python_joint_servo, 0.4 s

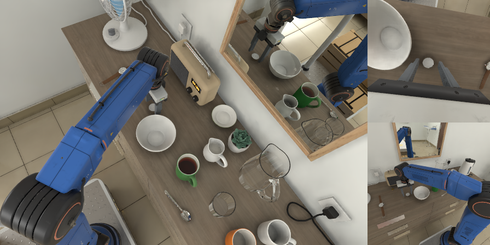R joints -33 5 98 0 77 33, 758 242 29, 0 0 -100, 0 100 0, 64. Camera 507 -200 952, 31 31 -90, 83 -54 10
arm.servo_j([-0.571, 0.080, 1.711, -0.001, 1.345, 0.569])
arm.gripper.move(0.064)

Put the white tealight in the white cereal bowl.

arm.servo_j([-0.570, 0.083, 1.736, -0.001, 1.317, 0.569])
